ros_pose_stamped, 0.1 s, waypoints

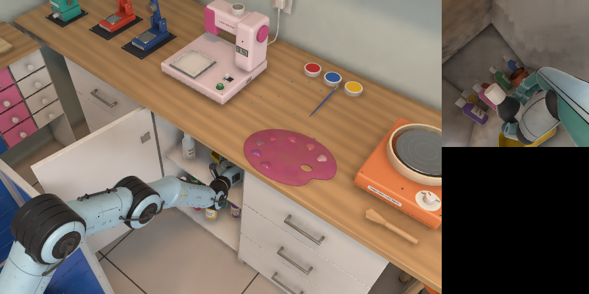R 165 915 90, -73 61 -30, 64 77 0, 44, tips 19 24 148, 24 85 149, 4 85 149, -15 83 144, -33 81 130. Camera 802 67 1365, -41 50 -76, 77 63 0
pose: {position: {x: 0.1647, y: 0.9148, z: 0.0898}, orientation: {x: -0.276, y: -0.756, z: -0.201, w: 0.559}}
gripper: {position: 0.0440}
thumb: {thumb_x: 0.0185, thumb_y: 0.0235, thumb_z: 0.1480}
index: {index_x: 0.0244, index_y: 0.0852, index_z: 0.1491}
middle: {middle_x: 0.0043, middle_y: 0.0854, middle_z: 0.1493}
ring: {ring_x: -0.0150, ring_y: 0.0827, ring_z: 0.1444}
little: {little_x: -0.0328, little_y: 0.0809, little_z: 0.1303}

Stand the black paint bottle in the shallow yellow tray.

pose: {position: {x: 0.1511, y: 0.8963, z: 0.0878}, orientation: {x: -0.277, y: -0.755, z: -0.203, w: 0.559}}
gripper: {position: 0.0296}
thumb: {thumb_x: 0.0193, thumb_y: 0.0427, thumb_z: 0.1437}
index: {index_x: 0.0251, index_y: 0.0745, index_z: 0.1473}
middle: {middle_x: 0.0047, middle_y: 0.0779, middle_z: 0.1480}
ring: {ring_x: -0.0148, ring_y: 0.0811, ring_z: 0.1440}
little: {little_x: -0.0327, little_y: 0.0807, little_z: 0.1303}
